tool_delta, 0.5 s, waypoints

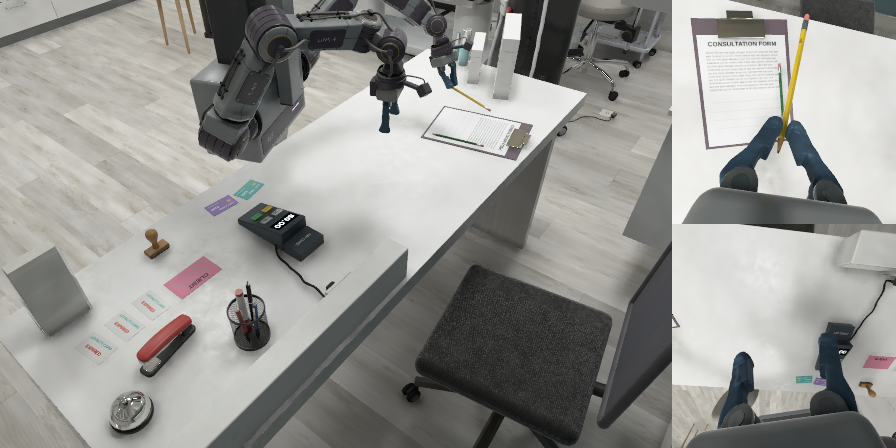R 99 646 1080, 0 100 0, -34 0 -94, 72. L 324 773 1488, 32 89 -33, -72 0 -69, 5. Base. Camera 962, -3 67 74, 100 4 0

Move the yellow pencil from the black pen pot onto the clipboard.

R500500500 L437465607518518470495 B500500500
